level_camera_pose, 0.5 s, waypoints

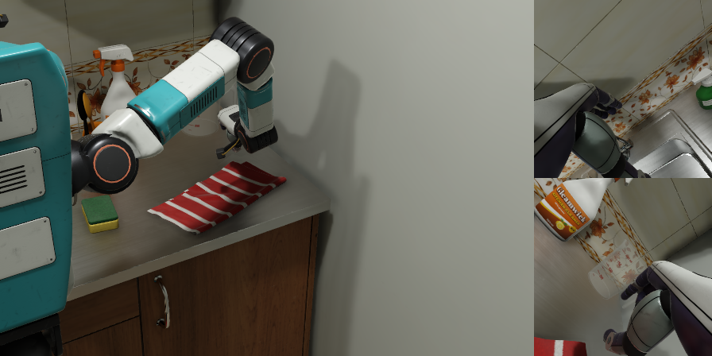R -65 1015 1748, -4 84 55, -46 -50 73, 28, tips 15 15 122, 15 80 123, 6 36 87, -9 31 79, -18 32 70. L -615 777 1558, 0 100 0, 53 0 -85, 93, tips 15 10 122, 21 -103 119, 4 -105 123, -13 -106 119, -28 -102 98. Camera 1086, 2 54 84, 100 -3 0
R484754687496584555454450573028t500500500i500500500m500500500r500500500l500500500 L346694640500600500553500415093t500500500i500500500m500500500r500500500l500500500

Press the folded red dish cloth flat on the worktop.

R482763690496584555454450573028r500500499l500500501 L346694639
